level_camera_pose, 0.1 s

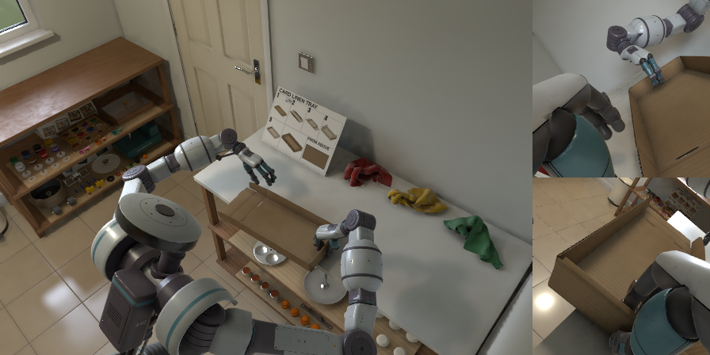R 158 1471 1042, 0 100 1, -87 -1 49, 3, tips 22 49 151, 29 74 153, 6 71 152. L -97 1421 1401, 39 87 -31, -68 50 54, 75, tips 22 -11 154, 30 -106 155, 6 -106 154. Base. Camera 2293, -4 71 71, 100 6 0
R539868511500600501413499549003t500500500i500500500m500500500 L476855600539587469432550554075t500500500i500500500m500500500 B500500500

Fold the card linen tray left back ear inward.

R539871511500600500413500549000t503525489i500482493m500494498 L473856597539587469432550554074
